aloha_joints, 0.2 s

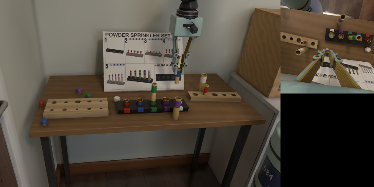R joints 50 19 124 -1 36 40, 394 -447 956, -1 -1 -100, 100 0 -1, 18. Torso joints 20. Base. Camera 766 509 1368, -18 -86 -48, -98 17 6
[0.880, 0.340, 2.165, -0.020, 0.632, 0.703, 0.10, 0.020, 0.000, 0.000, 0.000]

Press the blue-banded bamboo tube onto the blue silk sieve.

[0.803, 0.333, 2.108, -0.003, 0.704, 0.763, 0.00, 0.020, 0.000, 0.000, 0.000]
